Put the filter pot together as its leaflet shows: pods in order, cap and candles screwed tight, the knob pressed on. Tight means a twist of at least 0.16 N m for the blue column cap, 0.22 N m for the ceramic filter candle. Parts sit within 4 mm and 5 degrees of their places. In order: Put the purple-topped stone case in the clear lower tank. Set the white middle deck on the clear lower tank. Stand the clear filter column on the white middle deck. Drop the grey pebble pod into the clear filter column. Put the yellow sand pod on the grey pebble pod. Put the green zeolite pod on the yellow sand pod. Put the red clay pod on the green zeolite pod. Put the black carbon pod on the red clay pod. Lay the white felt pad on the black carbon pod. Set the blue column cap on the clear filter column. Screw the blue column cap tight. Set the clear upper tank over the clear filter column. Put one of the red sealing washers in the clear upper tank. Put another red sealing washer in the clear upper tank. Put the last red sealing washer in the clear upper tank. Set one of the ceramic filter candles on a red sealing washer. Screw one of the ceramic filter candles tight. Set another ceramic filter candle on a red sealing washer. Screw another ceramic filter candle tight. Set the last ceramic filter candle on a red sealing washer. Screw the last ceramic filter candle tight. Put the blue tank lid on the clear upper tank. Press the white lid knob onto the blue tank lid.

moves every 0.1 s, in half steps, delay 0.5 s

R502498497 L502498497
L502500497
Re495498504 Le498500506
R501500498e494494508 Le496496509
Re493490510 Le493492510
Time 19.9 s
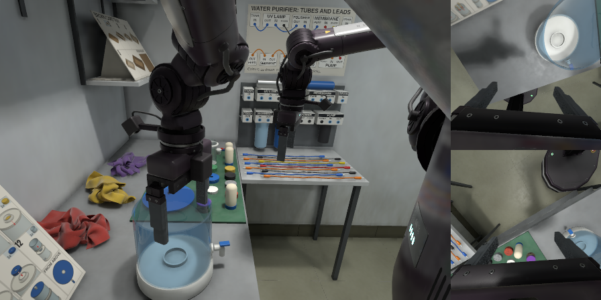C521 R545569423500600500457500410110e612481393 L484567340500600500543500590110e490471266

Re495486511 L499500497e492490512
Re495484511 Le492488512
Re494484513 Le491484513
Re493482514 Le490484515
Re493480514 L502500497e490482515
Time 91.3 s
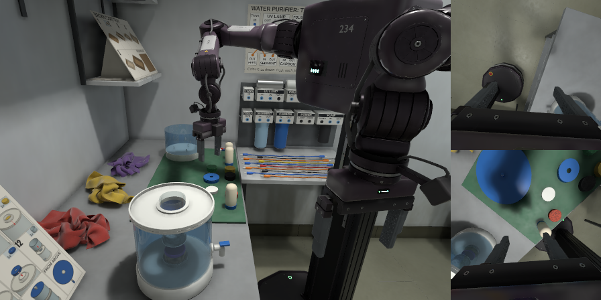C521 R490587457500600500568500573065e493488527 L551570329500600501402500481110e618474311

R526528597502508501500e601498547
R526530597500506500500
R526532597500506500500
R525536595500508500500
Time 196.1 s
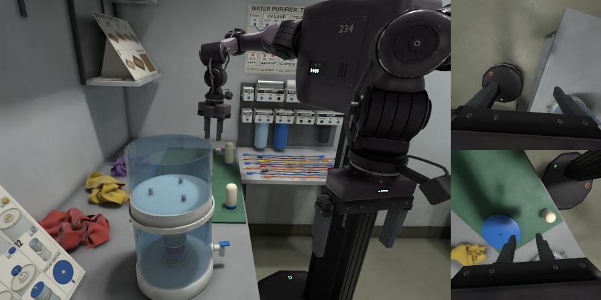C521 R490578476497600493584499446038e521495549 L551570329500600501402500481110e617474311

R510532599499528502500e580502504
R511530602499530504500e577504497
R512528600499530504500e568500496
R513528601499528502500e548500494
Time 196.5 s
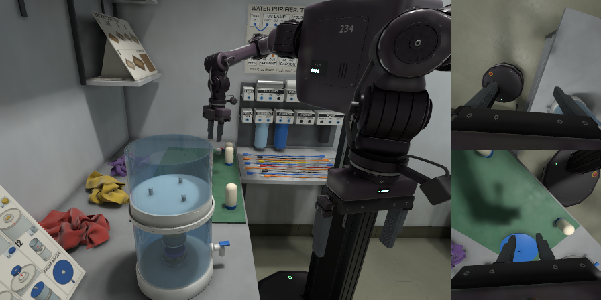C521 R491586499494600493570499428038e546495556 L551570329500600501402500481110e617474311

R513528601499526502500e542500495
R513528601499526504500e525488495
R513526601499526504500e511480498
R515524602501526503500e508492498
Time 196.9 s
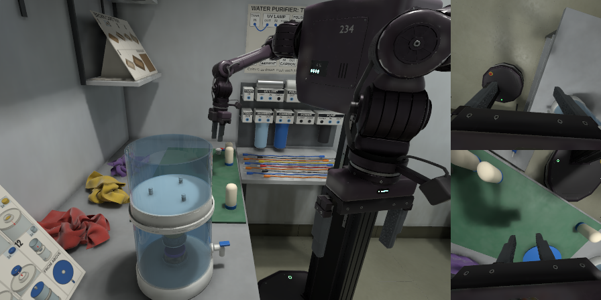C521 R493593521490599494552500415038e563495556 L551570329500600501402500481110e617474311

R517524603501524503500e506504499
R518526602501522503500e507512497
R516524601501522503500
R517528599501520503500
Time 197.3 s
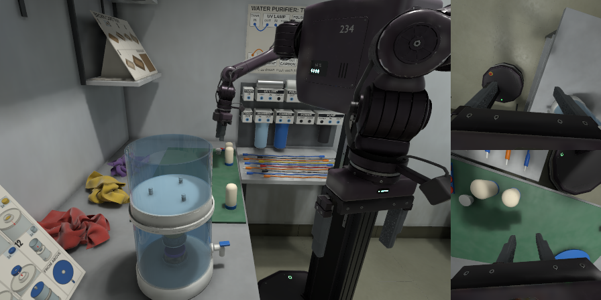C521 R496600544487599495534499406038e569493555 L551570329500600501402500481110e617474311

R517530599501518503500
R517532599501516503500
R518538594502512501500e466538501
R517548582500506500500e456548497
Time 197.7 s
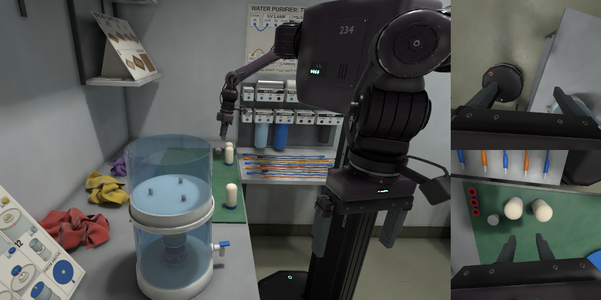C521 R499606567485599497516500401038e569495555 L551570329500600501402500481110e617473311

R515552566e451556493
R510546543502502501500e463554490
R506536519e479544488
R505518506
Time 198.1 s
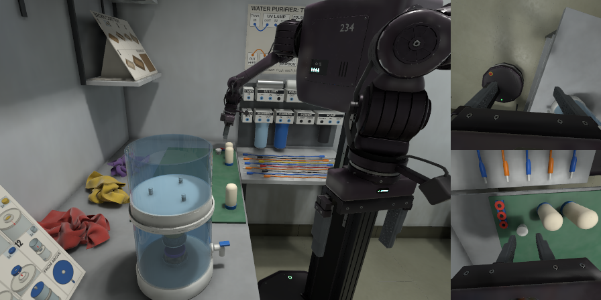C521 R503613589483599499503500400038e563501555 L551570329500600501402500481110e617474311

R504504501
hold
hold
hold
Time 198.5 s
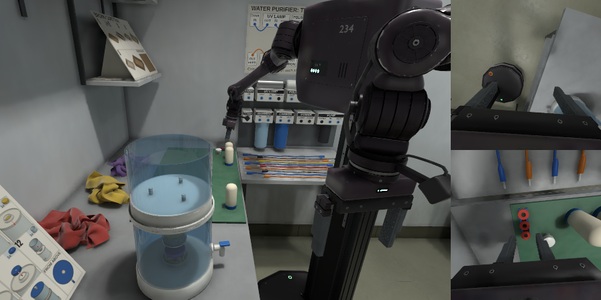C521 R505624601483598499501499400038e555512553 L551570330500600501402500481110e617474311

hold
R502498497
hold
R502498497
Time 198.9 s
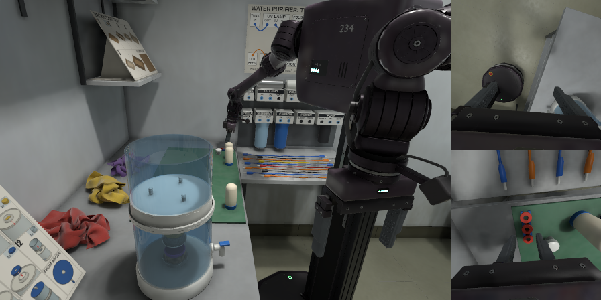C521 R506626602483599500501500400038e554513553 L551570329500600501402500481110e617474311

hold
hold
R501520498e490522493
R501540496e480546484
R499544497e476552479
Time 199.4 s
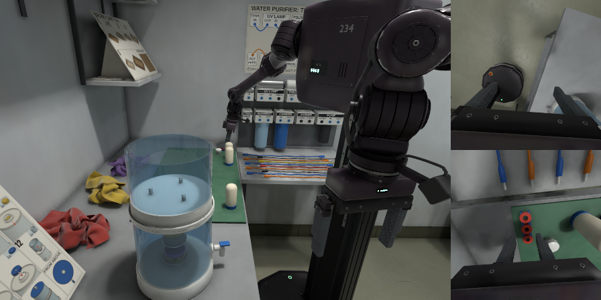C521 R506626601483599500501500400038e555513553 L551570329500600501402500481110e617474311

R501538498e474546478
R504522498e483528486
Re495508494
hold
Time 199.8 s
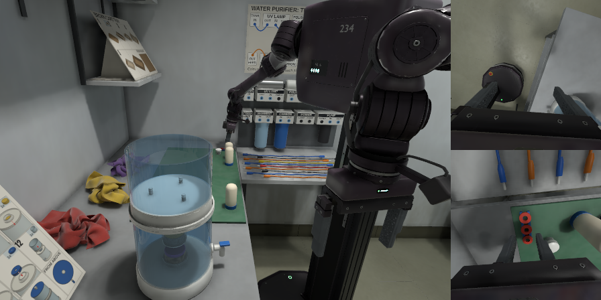C521 R505629601483598500501500400038e553518551 L551570329500600501402500481110e617474311

R503496499500500500494
hold
R500498500
hold
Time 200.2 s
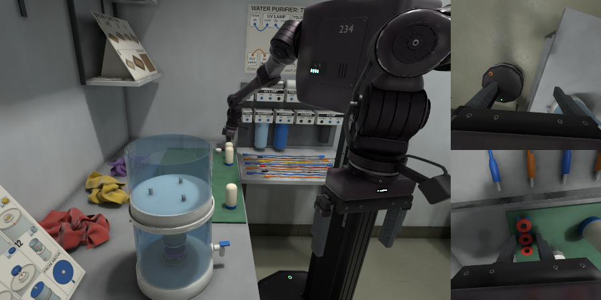C521 R505636600483599500501500400038e549524548 L551570329500600501402500481110e617474311

hold
R503498499500500500494
hold
R503498499500500500494
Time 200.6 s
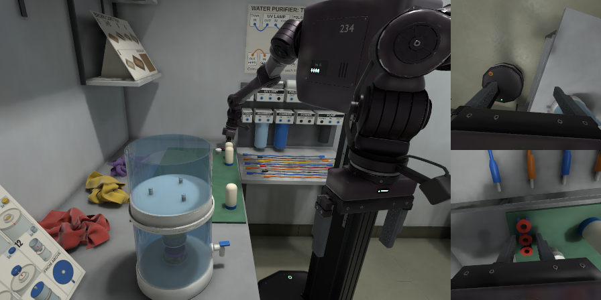C521 R505636600483599500501500400038e549524548 L551570329500600501402500481110e617474311

hold
R503498499500500500494
R501496498
R501476498
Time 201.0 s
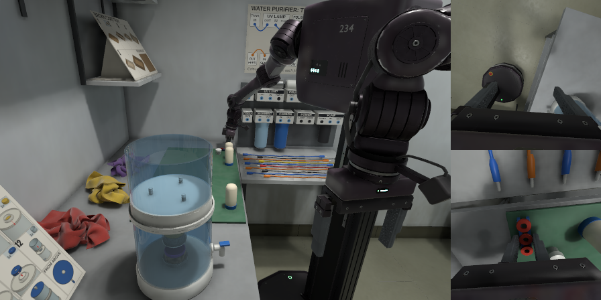C521 R505636600483599500501500400026e549524548 L551570329500600501402500481110e617474311

R503456499e539482510
R504452501e540484505
R503460499e528484505
R501476498e512488503
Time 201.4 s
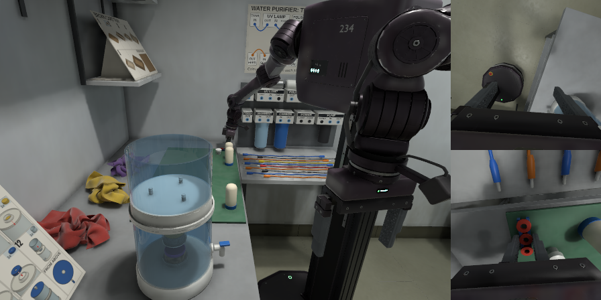C521 R505635600483599500501500400025e549524548 L551570329500600501402500481110e617474311

Re502494501
hold
hold
hold
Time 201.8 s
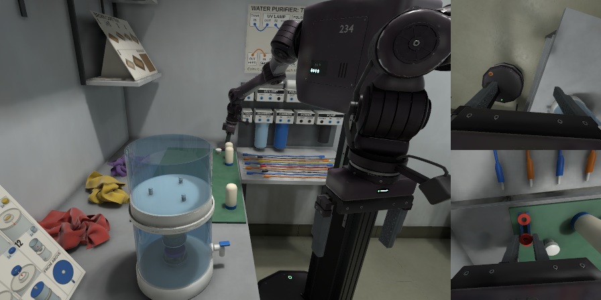C521 R505626600483599500501500400025e557520550 L551570329500600501402500481110e617474311

hold
hold
R506498499
hold
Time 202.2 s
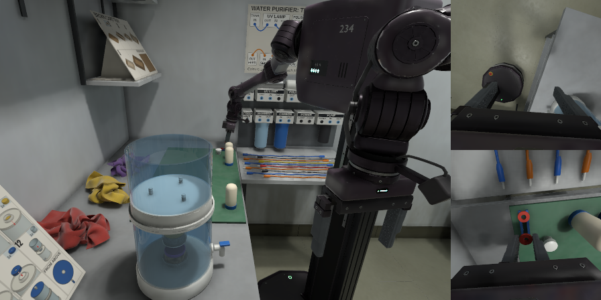C521 R505626600483599500501500400025e557520550 L551570329500600501402500481110e617474311

hold
hold
R500478490
R499456477
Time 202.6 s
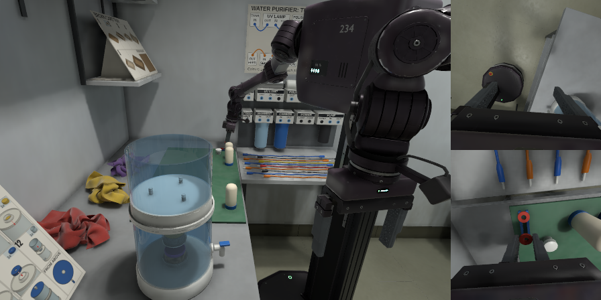C521 R505626600483599500501500400025e557519550 L551570329500600501402500481110e617474311

R497444454
R492442429500498500500
R490448411500490500500
R488458404499482502500e542466499
R485466401499476502500e522442510
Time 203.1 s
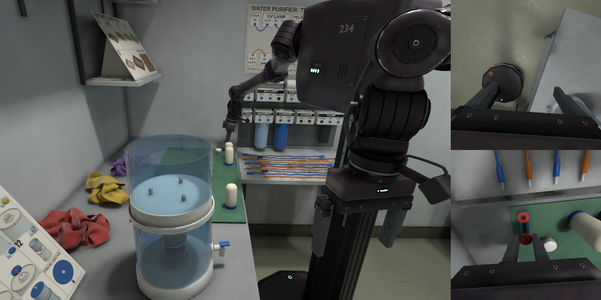C521 R505622599483599500501500400025e562517551 L551570329500600501402500481110e617474311

R486470396500474500500e503428517
R489470396500474500500e492426516
R489470396497472501500e480424515
R489470396497470501500e468430515
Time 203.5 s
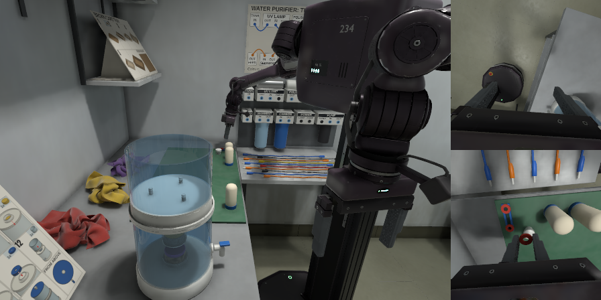C521 R503611583483599500506501400025e574511550 L551570329500600501402500481110e617474311

R489470396497468501500e468454507
R490470397499466502500e475478505
R489470398500464500500e478492504
R491468400500464500500e469500506
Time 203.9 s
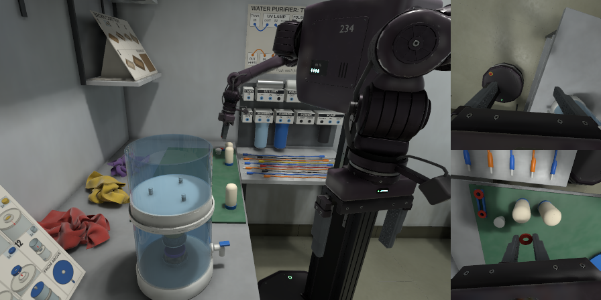C521 R499604560484599497525501403025e573495554 L551570329500600501402500481110e617474311

R490468401500464500500e459500506
R490468404500464500500e455502506
R492468405498464499500
R491466407498464499500
